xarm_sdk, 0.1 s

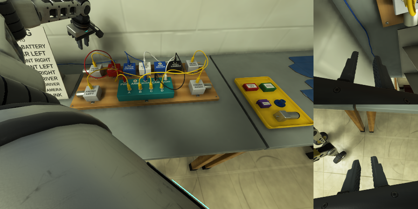R 363 -395 201, 16 26 -95, 84 -54 0, 21. L 388 724 140, -7 49 -87, -99 -12 1, 29. Base. Head 35 53. Camera 100 43 450, 49 35 -80, 58 -82 0
right.set_servo_cartesian([362.6, -395.1, 201.1, -179.9, -17.7, 57.0])
right.set_gripper_position(162)
left.set_servo_cartesian([387.5, 724.0, 139.8, 179.4, 30.0, -83.2])
left.set_gripper_position(223)
base.move(0.0, 0.0, 0.0)
head.move(35.2, 53.3)

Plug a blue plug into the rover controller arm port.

right.set_servo_cartesian([362.8, -395.1, 201.0, -179.9, -17.7, 57.0])
left.set_servo_cartesian([395.4, 748.0, 98.1, 180.0, 33.8, -90.7])
base.move(-0.2, 0.0, 0.0)
head.move(35.1, 53.3)
